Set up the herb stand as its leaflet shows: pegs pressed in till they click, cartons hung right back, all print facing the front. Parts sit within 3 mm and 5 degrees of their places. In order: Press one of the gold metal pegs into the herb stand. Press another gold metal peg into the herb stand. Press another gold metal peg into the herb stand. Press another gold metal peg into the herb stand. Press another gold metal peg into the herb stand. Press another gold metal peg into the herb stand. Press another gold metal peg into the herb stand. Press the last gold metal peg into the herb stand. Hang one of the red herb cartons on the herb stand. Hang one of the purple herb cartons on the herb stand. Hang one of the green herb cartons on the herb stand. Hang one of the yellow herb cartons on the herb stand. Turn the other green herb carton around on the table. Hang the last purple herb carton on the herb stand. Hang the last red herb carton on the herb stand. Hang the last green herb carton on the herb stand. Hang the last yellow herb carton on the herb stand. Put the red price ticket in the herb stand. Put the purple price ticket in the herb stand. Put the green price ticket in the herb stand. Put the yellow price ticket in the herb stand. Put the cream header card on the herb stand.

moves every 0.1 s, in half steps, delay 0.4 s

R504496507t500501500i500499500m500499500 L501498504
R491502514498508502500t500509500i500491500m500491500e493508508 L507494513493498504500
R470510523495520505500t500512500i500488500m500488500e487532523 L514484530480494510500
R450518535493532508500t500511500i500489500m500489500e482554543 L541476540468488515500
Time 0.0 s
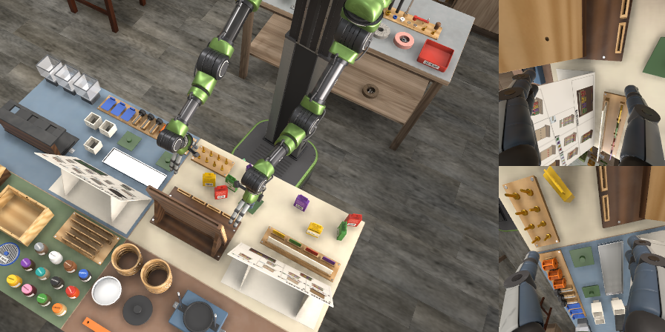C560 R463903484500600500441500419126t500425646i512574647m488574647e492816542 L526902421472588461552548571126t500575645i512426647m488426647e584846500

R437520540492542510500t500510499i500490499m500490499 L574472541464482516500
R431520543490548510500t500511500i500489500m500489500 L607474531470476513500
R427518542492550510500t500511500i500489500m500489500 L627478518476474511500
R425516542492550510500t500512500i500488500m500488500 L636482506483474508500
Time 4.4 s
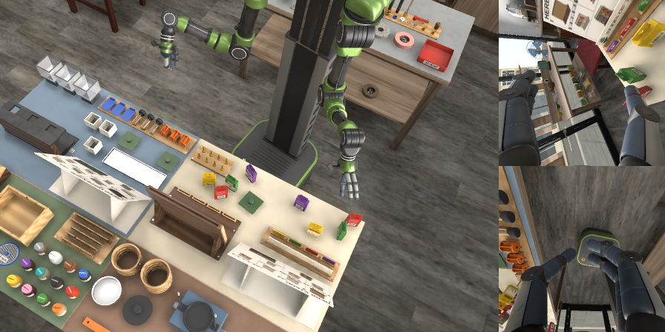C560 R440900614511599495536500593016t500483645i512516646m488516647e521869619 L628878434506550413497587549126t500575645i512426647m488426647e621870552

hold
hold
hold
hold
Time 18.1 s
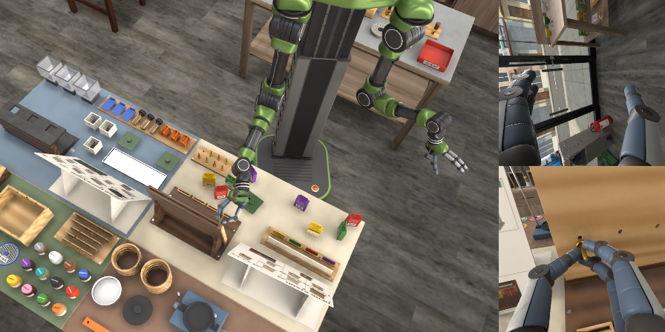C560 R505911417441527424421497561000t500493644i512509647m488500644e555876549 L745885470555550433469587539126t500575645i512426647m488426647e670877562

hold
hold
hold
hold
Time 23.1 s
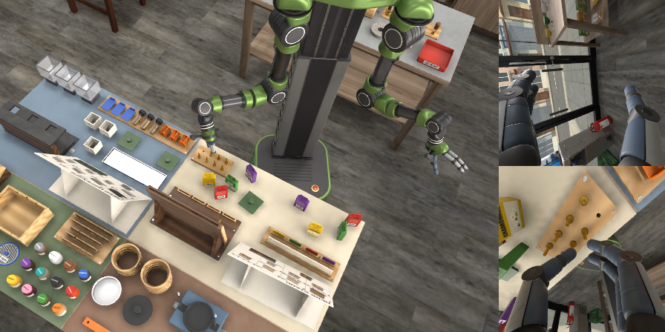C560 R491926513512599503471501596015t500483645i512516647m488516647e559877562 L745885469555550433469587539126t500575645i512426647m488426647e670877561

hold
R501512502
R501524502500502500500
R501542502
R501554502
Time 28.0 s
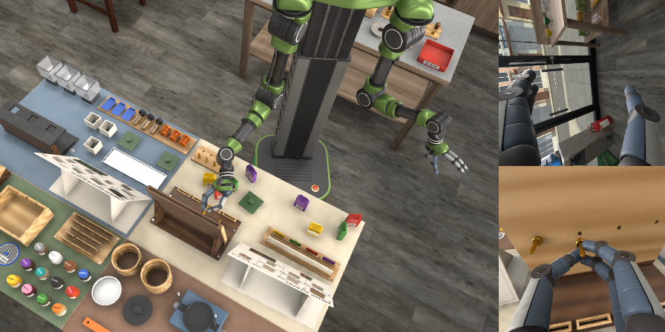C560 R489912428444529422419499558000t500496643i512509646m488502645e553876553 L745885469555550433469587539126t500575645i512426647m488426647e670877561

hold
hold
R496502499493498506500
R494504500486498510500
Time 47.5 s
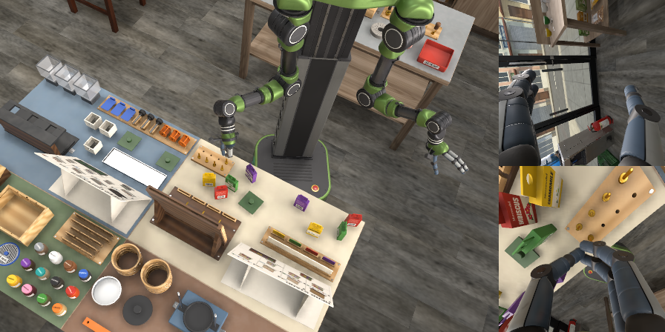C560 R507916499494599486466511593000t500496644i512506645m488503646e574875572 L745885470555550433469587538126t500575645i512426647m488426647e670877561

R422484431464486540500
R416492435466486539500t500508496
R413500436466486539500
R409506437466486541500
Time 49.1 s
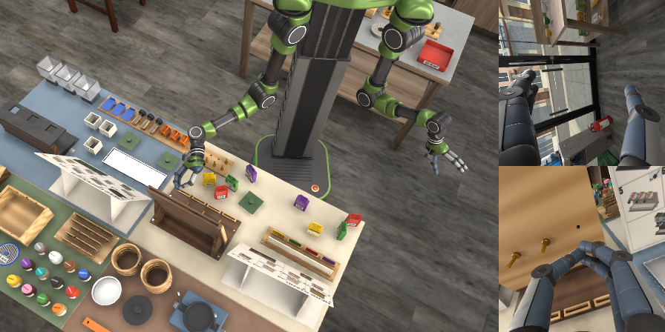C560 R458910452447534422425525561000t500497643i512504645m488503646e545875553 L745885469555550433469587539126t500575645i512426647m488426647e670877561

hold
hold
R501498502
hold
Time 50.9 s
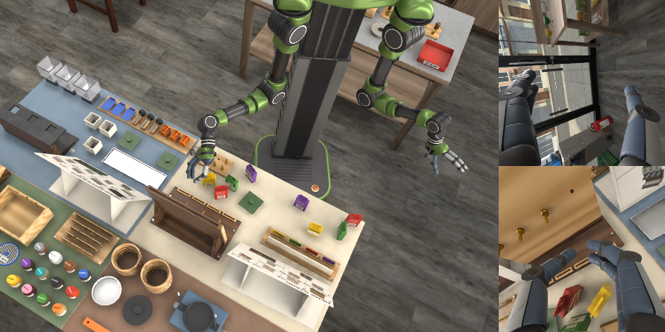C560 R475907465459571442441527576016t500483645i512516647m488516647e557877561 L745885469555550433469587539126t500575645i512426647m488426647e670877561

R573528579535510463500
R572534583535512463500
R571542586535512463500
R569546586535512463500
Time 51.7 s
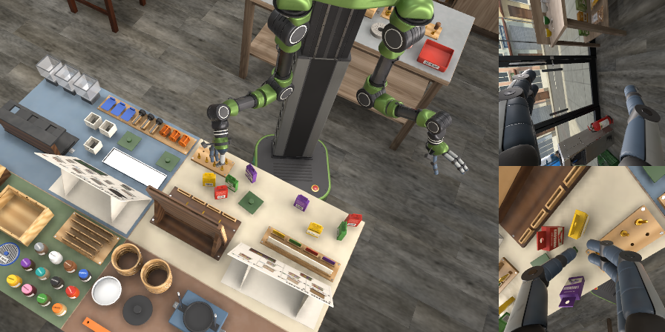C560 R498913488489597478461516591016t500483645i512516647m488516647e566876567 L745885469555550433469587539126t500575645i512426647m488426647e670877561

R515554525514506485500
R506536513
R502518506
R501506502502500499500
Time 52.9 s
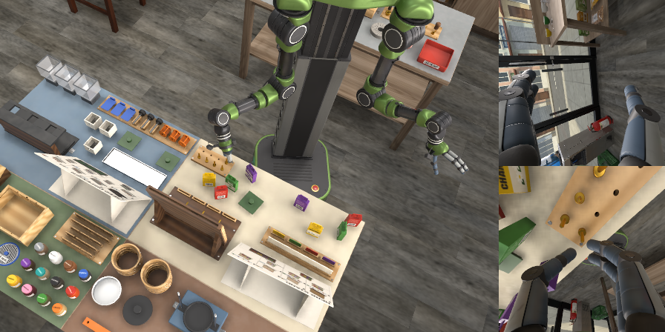C560 R510929503513599504472500596016t500483645i512516647m488516647e568876568 L745885469555550433469587539126t500575645i512426647m488426647e670877561

R501540502
R501524502
hold
hold
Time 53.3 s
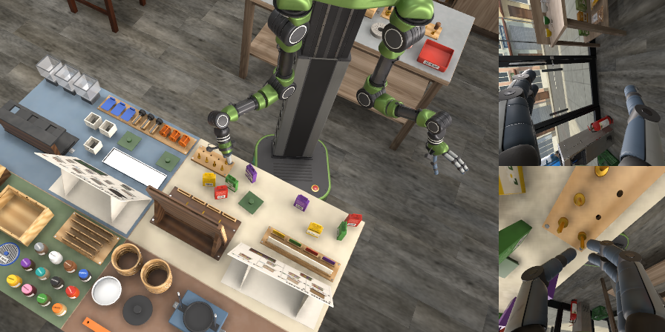C560 R510934504513599504472500596016t500483645i512516647m488516647e568876568 L745885469555550433469587539126t500575645i512426647m488426647e670877561

Rt500504500i500495500m500496500
Rm500495500
Rt500505500i500494500m500495500
Rt500505500i500494500m500495500
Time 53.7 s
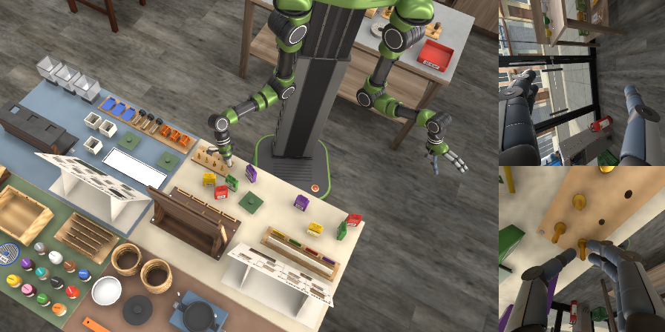C560 R510939504513599504472500596016t500483645i512516647m488516647e568876568 L745885469555550433469587539126t500575645i512426647m488426647e670877561

Rt500505500i500499499m500495500
Rt500505500i500500499m500495500
Rt500505500m500495500
Rt500502499i500496499m500499499
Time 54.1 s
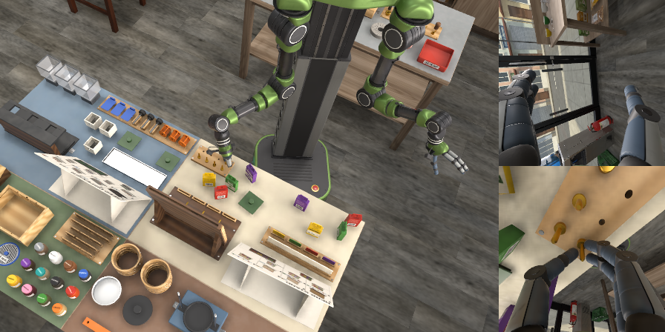C560 R510940504513599504472500596008t500487645i512512647m488512647e568876568 L745885469555550433469587539126t500575645i512426647m488426647e670877561

Rt500504498i500492498m500497498
Rt500503497i500493498
Rt500505498i500493498
Rm500498499
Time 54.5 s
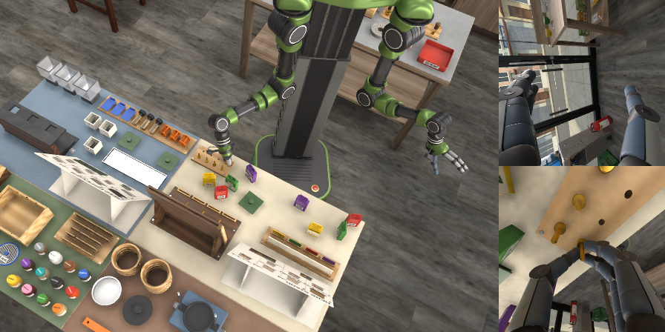C560 R510939504513599504472500596000t500492646i512511647m488507647e568876568 L745885469555550433469587539126t500575645i512426647m488426647e670877561

Ri500493498
hold
R501496502i500492497
R501478502498498499500t500505497m500498499
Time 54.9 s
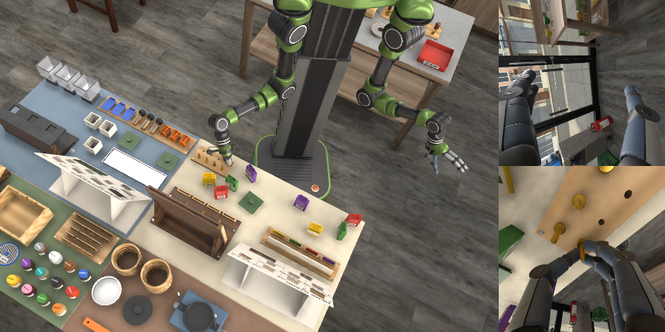C560 R510939504513599504472500596000t500493644i512510647m488505645e568876568 L745885469555550433469587539126t500575645i512426647m488426647e670877561

R502452499496498499500
R507426496489496505500i500491497m500497499
R513410488482494511500t500506497
R513402473473490520500i500490496m500497499
R508398456466488527500
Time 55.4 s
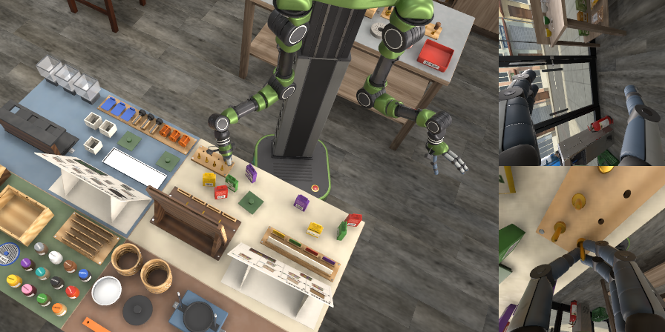C560 R510938504513599504472500596000t500494645i512510647m488504645e568876568 L745885469555550433469587539126t500575645i512426647m488426647e670877561

R494406437461488530500t500508497i500490496m500496499
R482418422459488531500t500509496i500489495m500495498
R467438409459488531500t500510496i500488495
R455452403459488533500
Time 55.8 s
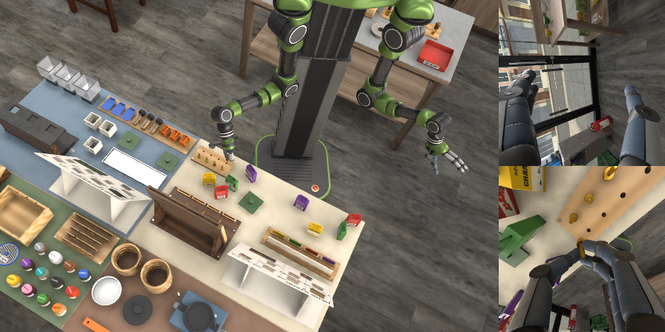C560 R512924501506600494468508594000t500494644i512509647m488503645e571876571 L745885469555550433469587539126t500575645i512426647m488426647e670877561

R442466400459488533500m500495498
R430478402460488535500i500487494
R417492408463488536500
R404500413464488540500
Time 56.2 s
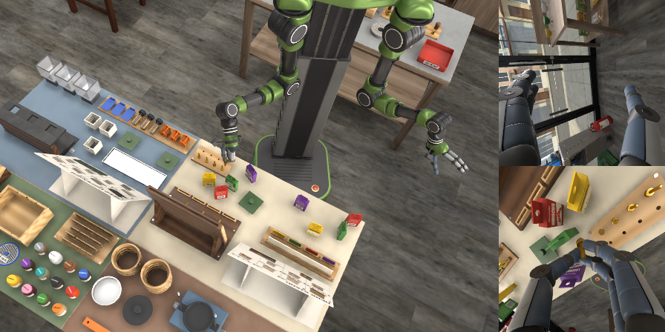C560 R509912488491596473460522589000t500494644i512509647m488502645e573875573 L745885469555550433469587539126t500575645i512426647m488426647e670877561

R393508425466490541500
R387512439467490543500
R385514454467492543500
R384512465467494543500
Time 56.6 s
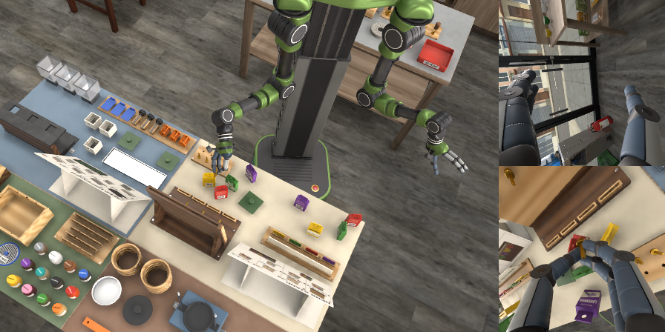C560 R498908471477585452449531580000t500495644i512509647m488502645e567876569 L745885469555550433469587539126t500575645i512426647m488426647e670877561

R388508472469496544500
R395502474469496544500t500509496i500486494
R406500471469496544500
R419502463471496542500
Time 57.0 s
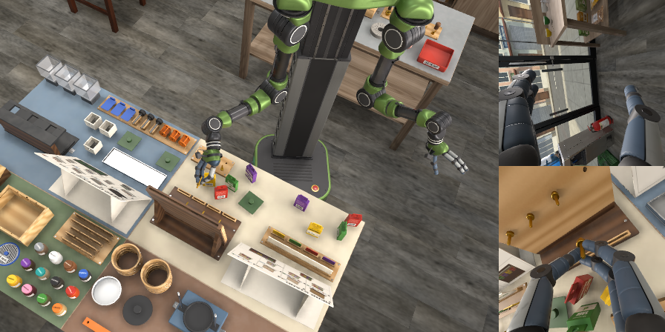C560 R480910460463568436437532571000t500494644i512509647m488502645e559877562 L745885469555550433469587539126t500575645i512426647m488426647e670877561

R433506455477496536500
R448508451483498526500
R467506459490498515500
R484502473
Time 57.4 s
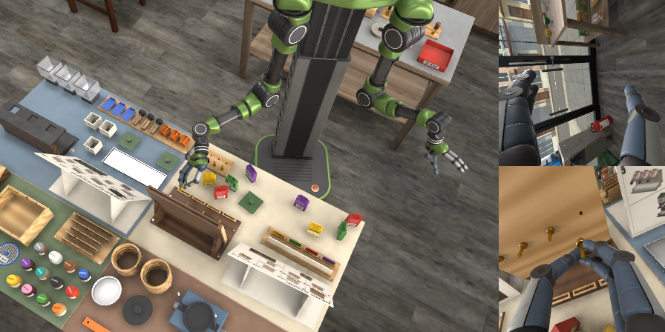C560 R463910455452545425428529563000t500494644i512509647m488502645e550876556 L745885469555550433469587539126t500575645i512426647m488426647e670877561

R495500489
Ri500485493
hold
hold
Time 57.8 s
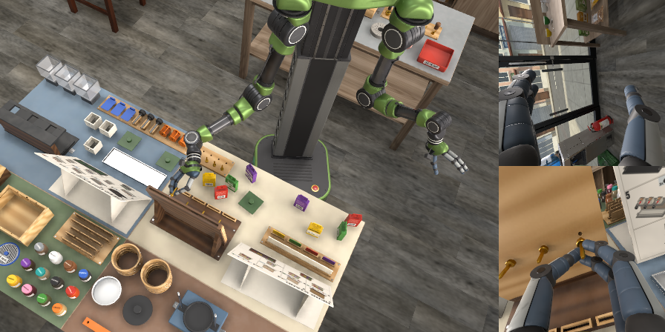C560 R455911447448531421424524560000t500494645i512509647m488502645e540874549 L745884469555550433469587539126t500575645i512426647m488426647e670877561

R501498502t500511495i500487495
hold
R498498501498496501500
R494500502495490504500
R492500502493488504500
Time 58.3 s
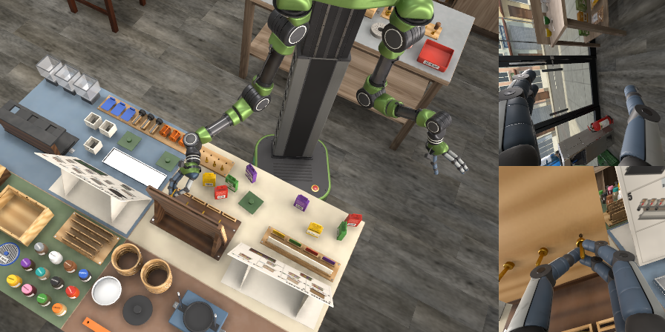C560 R455911446448530420423524560000t500494645i512509647m488502645e538873548 L745884470555550433469587539126t500575645i512426647m488426647e670877562

R492500502t500507497i500489496m500497499
R493498498t500504499i500492497m500499500
R494500493
R495500489t500504498m500499500
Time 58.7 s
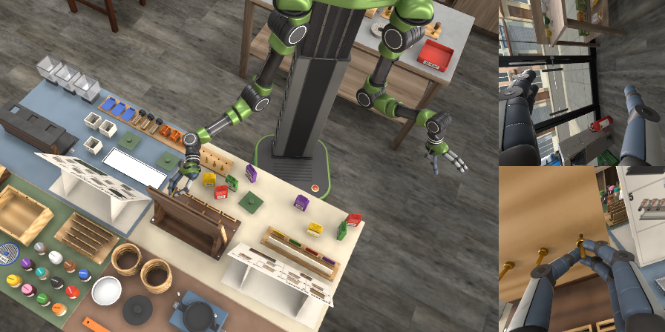C560 R454911446449530419422524558000t500495644i512510648m488502645e537873547 L745885469555550433469587539126t500575645i512426647m488426647e670877561

R494500485
R494502487
R495500491
Rt500506498m500498499
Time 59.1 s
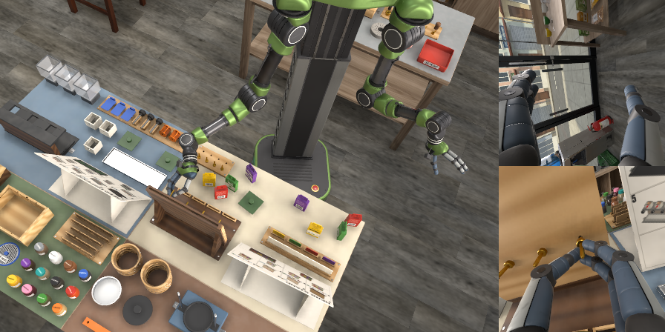C560 R453912445452527417420525555000t500494645i512509648m488503645e534872546 L745884469555550433469587539126t500575645i512426647m488426647e670877561

Rt500507497i500491496m500497498
Rt500508496i500490496m500496498
Rt500509496i500489495m500496498
Rt500511494i500487494m500495497
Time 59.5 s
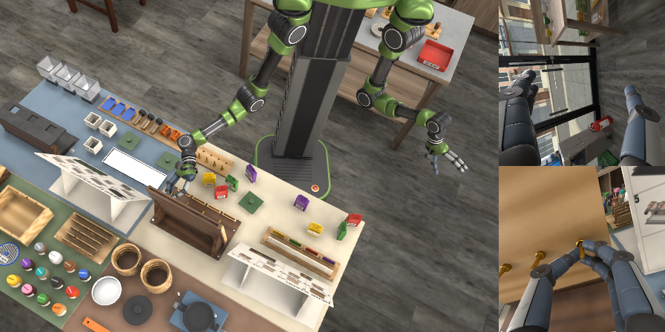C560 R452912443452527417420525554000t500494645i512509648m488503646e532871544 L745884469555550433469587539126t500575645i512426647m488426647e670877561

R496500495m500494497
R492500488
R489502482
R488502479
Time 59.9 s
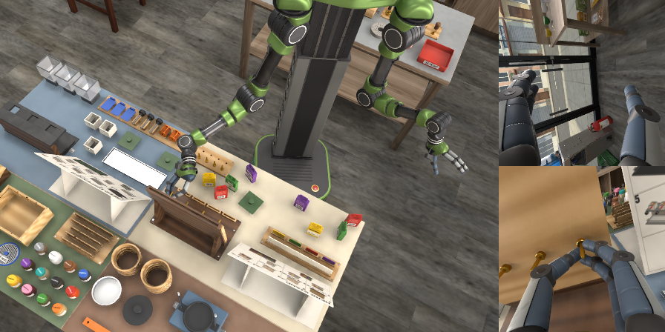C560 R452912443452527417420525555000t500494645i512510648m488502645e532870544 L745885469555550433469587539126t500575645i512426647m488426647e670877561

hold
hold
hold
hold
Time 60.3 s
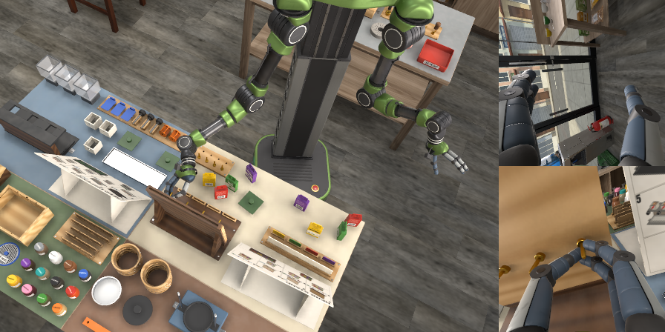C560 R452912442452527417420525554000t500495644i512510647m488502645e531870543 L745884470555550433469587538126t500575645i512426647m488426647e670877561

R494500493t500510496m500495498
R495498497t500505497i500491496m500500499
R498498499t500495500i500499498m500508501
R499498502t500489502i500505500m500513502
Rt500488502i500506500m500512502
R504496507t500491502i500507501
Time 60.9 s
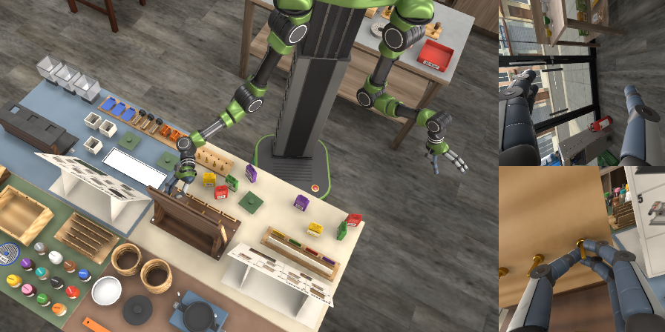C560 R451912441452527417420525555000t500495644i512510647m488502645e530869542 L745884470555550433469587538126t500575645i512426647m488426647e670877561

R517492529t500496500
R530486552t500499500i500501500
R539486570505502494500
R541484578511504486500
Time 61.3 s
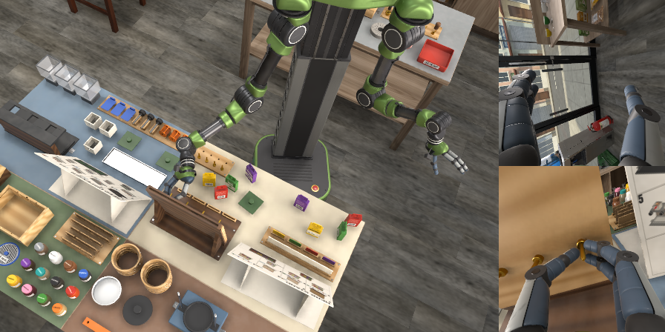C560 R451913441452527417420525555009t500486645i512513646m488512646e530869542 L745885469555550433469587539126t500575645i512426647m488426647e670877561

R540490580521506477500
R536496581527508469500
R532502580530510466500
R527508580531512464500
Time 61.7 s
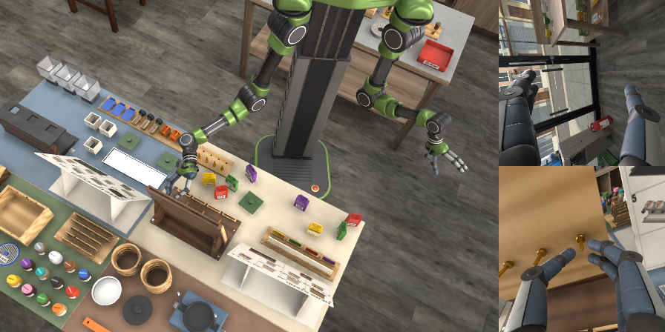C560 R454911447452528417420525555017t500482645i512517647m488516647e536872547 L745884469555550433469587539126t500575645i512426647m488426647e670877561

R527512578534512465500
R524516576534512465500
R526516574534512465500
R523516572533514463500
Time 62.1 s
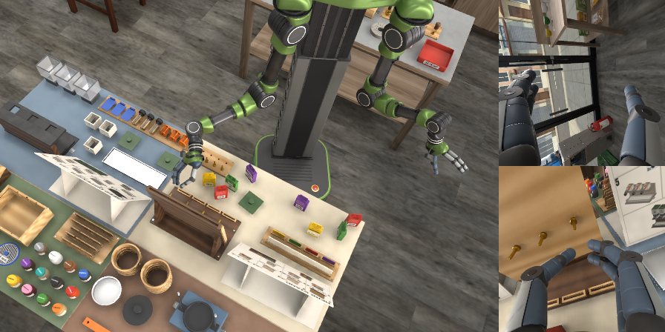C560 R460911460454545423426528561017t500482645i512516647m488516647e546875555 L745885469555550433469587539126t500575645i512426647m488426647e670877561

R525514572533514463500
R526514574535514463500
R526510574536514465500
R528508575536514465500
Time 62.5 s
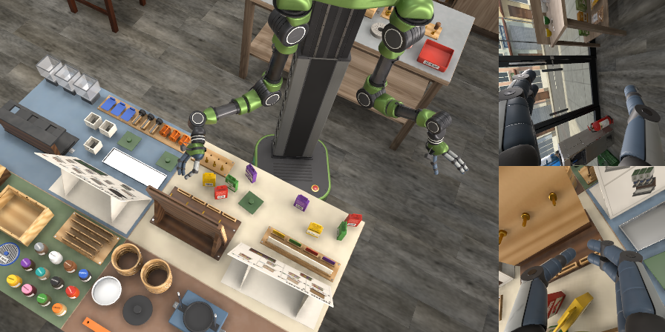C560 R464914472460566436435529571017t500482645i512516647m488516647e552876558 L745885469555550433469587539126t500575645i512426647m488426647e670877561

R528508575534512465500
R531506577534512465500
R529508577534514465500
R530508575536514465500
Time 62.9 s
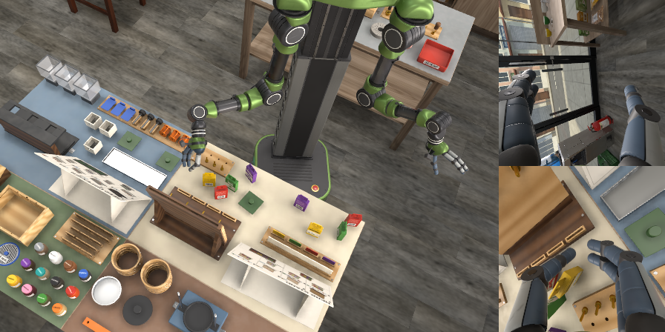C560 R468917484470583453447526580017t500482645i512516647m488516647e553876560 L745885469555550433469587539126t500575645i512426647m488426647e670877561

R526510569536514465500
R525512564536514465500
R519520553536514467500
R514528542534514467500
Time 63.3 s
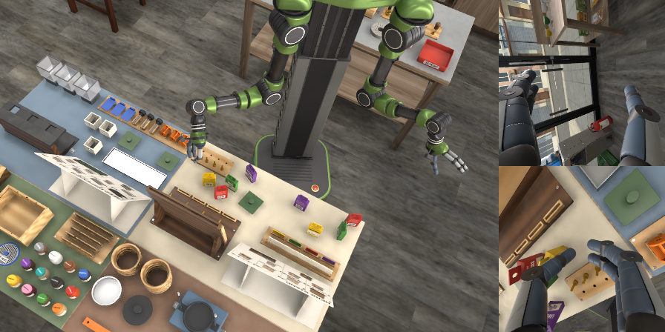C560 R472918496484595471457520588017t500482645i512516647m488516647e553876560 L745885469555550433469587539126t500575645i512426647m488426647e670877561

R508540527528510473500
R504546515518506482500
R502540506510504491500
hold
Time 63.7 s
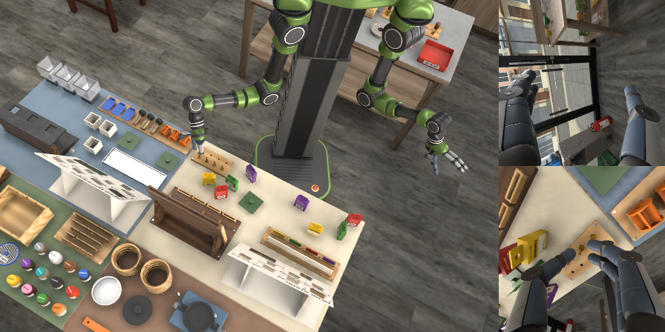C560 R477921507501600491467509594017t500482645i512516647m488516647e550876559 L745885469555550433469587539126t500575645i512426647m488426647e670877561

R501510502
hold
hold
hold
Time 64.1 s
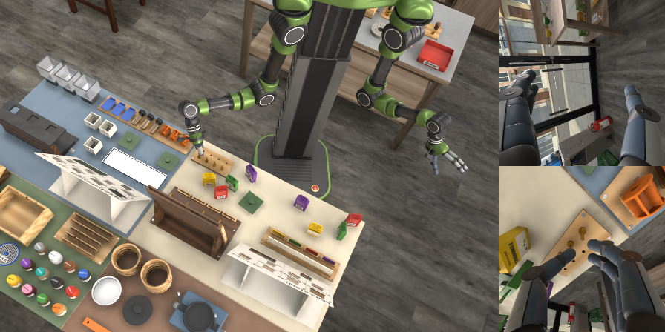C560 R478927510513599503472500596017t500482645i512516647m488516647e546875557 L745885469555550433469587539126t500575645i512426647m488426647e670877561

R501512502
R501524502
R501542502
R501552502
R501550502
